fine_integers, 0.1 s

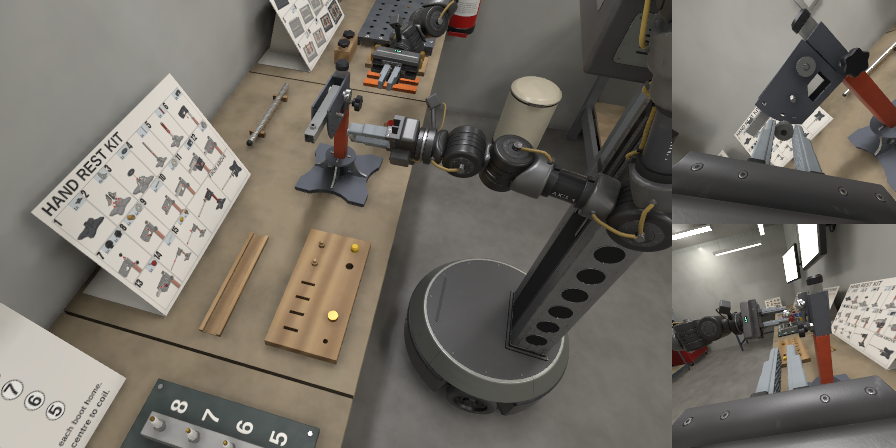R 468 -10 226, 1 100 0, 100 -1 1, 10. L 472 204 242, 100 2 -5, -3 -45 -89, 24. Base. Camera 295 856 771, 20 -61 -77, -95 -33 1
46824,-997,22610,-12082,-12077,-12212,969,47230,20397,24165,-15909,9598,-15049,2398,0,0,0

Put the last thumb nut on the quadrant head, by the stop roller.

46839,-973,22596,-12088,-12081,-12210,984,46716,19446,25032,-15788,9249,-15850,2062,6,3,-3
